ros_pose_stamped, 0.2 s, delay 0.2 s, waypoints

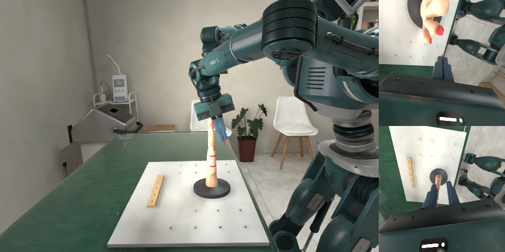R 434 -104 354, 0 0 -100, -94 -35 0, 24. L 413 103 245, -27 -1 -96, -96 -3 27, 1. Base. Camera 477 810 452, 5 -97 -24, -100 -4 -4
right_pose: {position: {x: 0.4342, y: -0.1040, z: 0.3536}, orientation: {x: -0.822, y: 0.570, z: 0.000, w: 0.000}}
right_gripper: {position: 0.0237}
left_pose: {position: {x: 0.4126, y: 0.1032, z: 0.2452}, orientation: {x: 0.711, y: -0.690, z: -0.097, w: 0.099}}
left_gripper: {position: 0.0010}
base: {forward: 0.0000, left: 0.0000, turn_left: 0.000}

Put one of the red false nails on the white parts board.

right_pose: {position: {x: 0.4317, y: -0.0440, z: 0.3336}, orientation: {x: -0.749, y: 0.662, z: 0.000, w: 0.000}}
left_pose: {position: {x: 0.4009, y: 0.1427, z: 0.1652}, orientation: {x: 0.696, y: -0.676, z: -0.169, w: 0.172}}
left_gripper: {position: 0.0000}
base: {forward: -0.0006, left: -0.0002, turn_left: 0.000}
